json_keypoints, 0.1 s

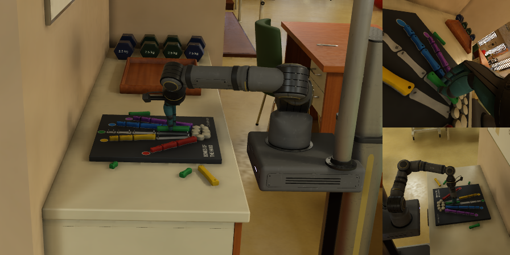R 430 45 39, -5 -2 -100, -2 -100 3, 11, tips 13 28 105, 17 51 105, 4 51 105. Base. Camera 466 1688 658, -5 -93 -35, -100 4 4
{"arm": {"points": [436.2, 47.5, 158.7, 430.6, 60.0, 38.5, 430.0, 29.2, 39.2], "thumb": [12.8, 27.9, 104.7], "index": [17.2, 51.0, 105.4], "middle": [3.6, 51.5, 105.4]}, "base": [0.0, 0.0, 0.000]}

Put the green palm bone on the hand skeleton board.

{"arm": {"points": [436.5, 47.3, 156.4, 430.8, 54.4, 36.3, 430.4, 34.4, 36.8], "thumb": [13.8, 38.4, 101.6], "index": [16.9, 44.0, 103.3], "middle": [3.7, 47.9, 104.2]}, "base": [0.0, -0.2, 0.000]}
